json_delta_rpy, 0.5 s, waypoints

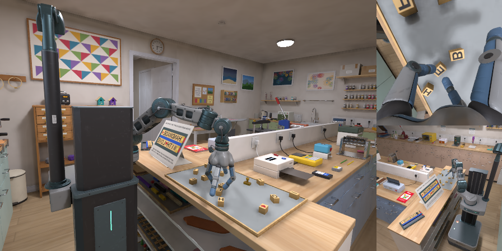R -430 -410 56, 0 0 -100, -87 -49 0, 27, tips 0 -23 158, 124 0 138, 0 23 158, -124 0 138. Base. Camera -967 190 417, 79 -61 -13, -61 -79 3

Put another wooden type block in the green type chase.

{"arm": {"position": {"x": 0.5, "y": -1.3, "z": -20.3}, "rotation": {"roll": -0.1, "pitch": 0.1, "yaw": 0.1}, "thumb": {"thumb_x": 0.0, "thumb_y": 0.1, "thumb_z": 0.5}, "index": {"index_x": -0.1, "index_y": 0.0, "index_z": 0.1}, "middle": {"middle_x": 0.0, "middle_y": -0.1, "middle_z": 0.0}, "ring": {"ring_x": 0.1, "ring_y": 0.0, "ring_z": 0.1}}}
